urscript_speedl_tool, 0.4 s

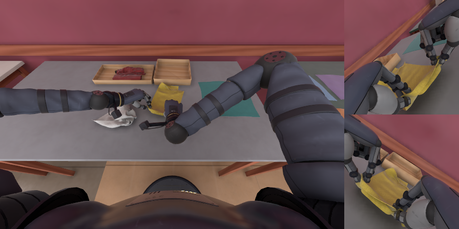R -21 451 336, -11 91 41, 3 -41 91, 0, tips 14 38 125, 24 50 126, 6 52 125, -10 43 56, -22 42 51. L -124 454 380, 38 91 17, -68 40 -61, 1, tips 16 -37 125, 25 -52 126, 6 -53 125, -10 -43 56, -22 -42 51. Base. Head 0 54. Camera 523, 0 81 58, 100 0 0

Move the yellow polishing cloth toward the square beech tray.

speedl(in_tool([0.028, -0.094, 0.034, 0.09, 0.03, 0.03]), a=5) # right
rq_move(255) # right
set_thumb([0.000, 0.000, 0.000]) # right
set_index([0.000, 0.000, 0.000]) # right
set_middle([0.000, 0.000, 0.000]) # right
set_ring([0.000, 0.000, 0.000]) # right
set_little([0.000, 0.000, 0.000]) # right
speedl(in_tool([0.024, 0.088, 0.032, -0.08, 0.04, -0.03]), a=5) # left
rq_move(255) # left
set_thumb([0.000, 0.000, 0.000]) # left
set_index([0.000, 0.000, 0.000]) # left
set_middle([0.000, 0.000, 0.000]) # left
set_ring([0.000, 0.000, 0.000]) # left
set_little([0.000, 0.000, 0.000]) # left
set_base([0.000, 0.000, 0.000])
set_head([0.00, 0.00])
